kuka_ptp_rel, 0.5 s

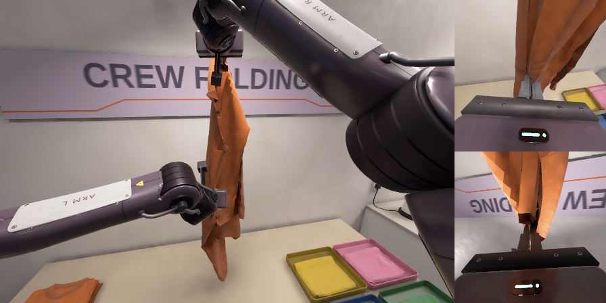R joints 143 2 -93 36 -62 -27 122, 694 -115 1046, 98 -19 0, 19 98 0, 3. L joints 110 18 -91 94 -60 -39 146, 647 -68 608, 88 -21 -42, -23 -97 1, 3. Torso joints 935. Base. Head -10 15. Camera 148 -34 898, 95 -17 -26, -17 -98 -1

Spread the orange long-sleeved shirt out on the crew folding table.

R: PTP_REL {A1 -0.23, A2 1.58, A3 -0.48, A4 2.17, A5 0.35, A6 0.46, A7 -1.33}
R: GRIP(4.1)
L: PTP_REL {A1 0.21, A2 0.01, A3 0.15, A4 0.45, A5 -1.48, A6 0.27, A7 0.25}
L: GRIP(1.1)
